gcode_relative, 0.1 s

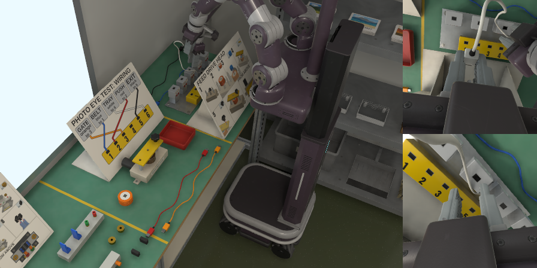R 506 -39 132, 8 12 -99, 84 -55 0, 28. L 469 66 288, 25 1 -97, -1 -100 -1, 17. Base. Camera -299 1451 1456, 31 -61 -73, -89 -46 1

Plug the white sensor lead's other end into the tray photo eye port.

T1 G91 G1 X1.2 Y4.2 Z-5.3 A0.5 B-0.5 C0.4 S28.4
T2 G91 G1 X0.0 Y0.0 Z0.0 A0.0 B0.0 C0.0 S0.2
